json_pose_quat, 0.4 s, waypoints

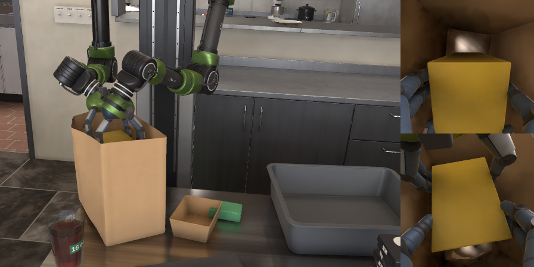R 487 -74 250, 55 38 -74, 56 -83 -1, 94, tips 0 -55 145, 12 55 147, -12 57 147. L 543 -26 242, 8 8 -99, 56 -83 -2, 94, tips 0 58 145, 12 -54 147, -12 -52 147. Camera 1626 269 722, -93 -6 -36, -8 100 5
{"right": {"position": [0.487, -0.074, 0.250], "rotation": [0.109, -0.893, -0.272, -0.340], "gripper": 0.094, "thumb": [0.000, -0.055, 0.145], "index": [0.012, 0.055, 0.147], "middle": [-0.012, 0.057, 0.147]}, "left": {"position": [0.543, -0.026, 0.242], "rotation": [0.026, -0.955, -0.293, -0.051], "gripper": 0.094, "thumb": [0.000, 0.058, 0.145], "index": [0.012, -0.054, 0.147], "middle": [-0.012, -0.052, 0.147]}}

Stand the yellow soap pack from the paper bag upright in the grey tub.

{"right": {"position": [0.487, -0.075, 0.244], "rotation": [0.106, -0.893, -0.269, -0.346], "gripper": 0.079, "thumb": [0.000, -0.018, 0.141], "index": [0.012, 0.027, 0.146], "middle": [-0.012, 0.030, 0.147]}, "left": {"position": [0.543, -0.026, 0.235], "rotation": [0.018, -0.956, -0.289, -0.055], "gripper": 0.079, "thumb": [0.000, 0.023, 0.144], "index": [0.012, -0.025, 0.146], "middle": [-0.012, -0.023, 0.145]}}
